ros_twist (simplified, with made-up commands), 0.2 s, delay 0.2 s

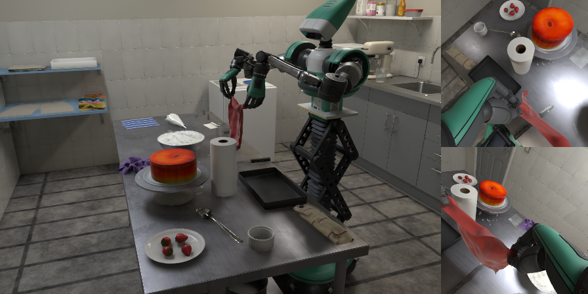R 471 -94 1182, -4 20 -98, 98 20 0, 0, tips 15 39 125, 20 52 126, 4 50 127, -13 47 122, -28 49 109. L 471 112 1183, 7 -57 -82, -35 -78 51, 0, tips 16 -42 125, 22 -51 126, 3 -49 126, -13 -47 121, -27 -49 109. Base. Camera 1141 1676 1594, -31 -89 -34, -94 33 -1

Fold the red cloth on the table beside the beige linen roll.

right_twist: {linear: {x: 0.000, y: 0.000, z: 0.000}, angular: {x: 0.00, y: 0.00, z: 0.00}}
right_gripper: {position: 0.000}
right_thumb: {thumb_x: 0.000, thumb_y: 0.000, thumb_z: 0.000}
right_index: {index_x: 0.000, index_y: 0.000, index_z: 0.000}
right_middle: {middle_x: 0.000, middle_y: 0.000, middle_z: 0.000}
right_ring: {ring_x: 0.000, ring_y: 0.000, ring_z: 0.000}
right_little: {little_x: 0.000, little_y: 0.000, little_z: 0.000}
left_twist: {linear: {x: 0.000, y: 0.000, z: 0.000}, angular: {x: 0.00, y: 0.00, z: 0.00}}
left_gripper: {position: 0.000}
left_thumb: {thumb_x: 0.000, thumb_y: 0.000, thumb_z: 0.000}
left_index: {index_x: 0.000, index_y: 0.000, index_z: 0.000}
left_middle: {middle_x: 0.000, middle_y: 0.000, middle_z: 0.000}
left_ring: {ring_x: 0.000, ring_y: 0.000, ring_z: 0.000}
left_little: {little_x: 0.000, little_y: 0.000, little_z: 0.000}
cmd_vel: {linear: {x: 0.000, y: 0.012}, angular: {z: 0.00}}
